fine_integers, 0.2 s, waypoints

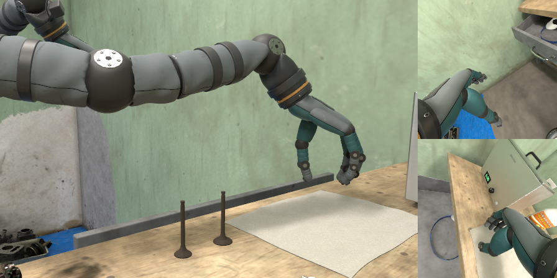R 639 -402 941, 0 0 -100, 75 -66 0, 40, tips 15 19 125, 21 75 126, 4 74 125, -12 75 122, -27 77 109. L 430 92 1052, 0 0 -100, -100 0 0, 96, tips 15 12 123, 21 -106 124, 4 -106 125, -13 -107 122, -28 -104 102. Camera 74 -825 1123, 60 78 -18, 80 -60 0
63896,-40247,94054,28573,13010,-17,4007,1529,1920,12471,2088,7452,12564,415,7401,12528,-1231,7461,12167,-2722,7674,10921,42999,9207,105174,22195,-22203,-65,9600,1502,1196,12309,2112,-10564,12424,398,-10617,12530,-1256,-10692,12153,-2816,-10435,10223

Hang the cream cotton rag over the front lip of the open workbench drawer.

63848,-40265,93961,28559,13028,-3,4031,1526,1944,12471,2084,7446,12566,409,7441,12534,-1234,7444,12165,-2716,7658,10921,42992,9224,105220,22202,-22208,-39,9600,1501,1195,12310,2112,-10563,12425,398,-10616,12531,-1257,-10692,12153,-2816,-10435,10224
